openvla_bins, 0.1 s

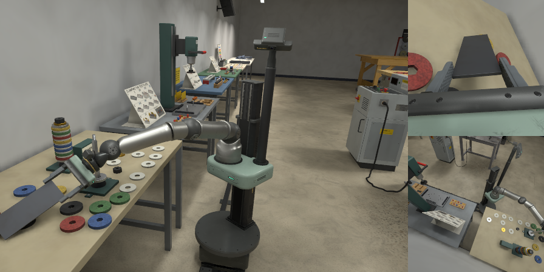R -500 181 949, -69 58 -44, -68 -72 12, 76. Base. Camera 601, 3 -94 -33

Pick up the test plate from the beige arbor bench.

129 127 127 136 120 134 152 128 128 128
